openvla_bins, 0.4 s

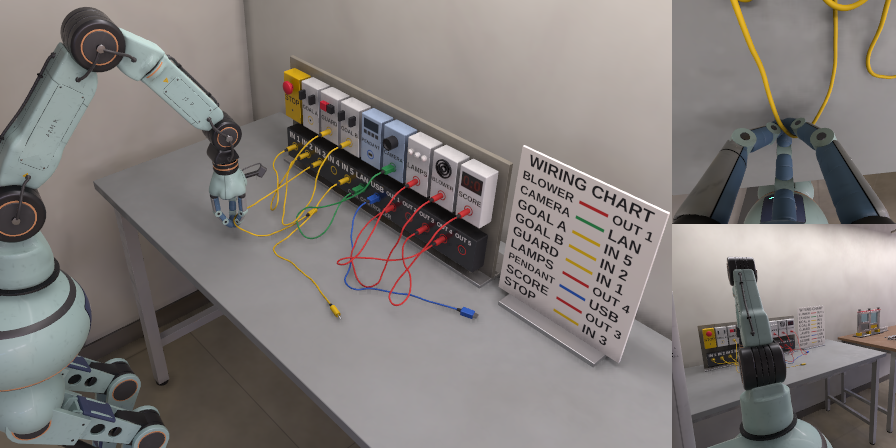R -255 -8 1720, 1 81 59, 0 59 -81, 0, tips 0 -5 148, 6 2 148, -4 3 148. Base. Camera 1044, -1 -81 -59

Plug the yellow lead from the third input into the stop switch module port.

109 116 144 128 128 128 0 128 128 128 128 128 128 128 128 128 128 128 128
